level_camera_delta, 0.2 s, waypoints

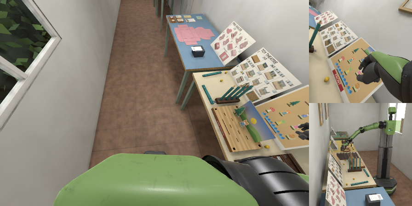R 820 585 158, 27 94 20, 67 -33 66, 18, tips 15 43 123, 21 78 126, 4 74 126, -9 33 67. Base. Camera 1594, 0 86 51, 100 0 0

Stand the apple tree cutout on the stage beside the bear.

R510497485500501500501t500499500i500500500m500500500r500500500 B500500500
